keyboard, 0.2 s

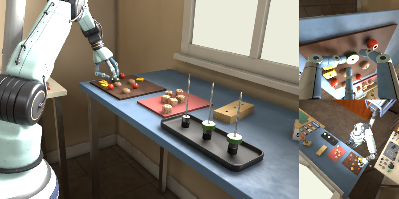R -170 374 1291, 39 92 -1, 92 -39 -1, 44, tips 0 -16 133, 32 19 147, -32 19 146. Base. Camera 405, 1 35 94, 100 -3 0

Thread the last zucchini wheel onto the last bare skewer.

> d1 f7 w1 x1
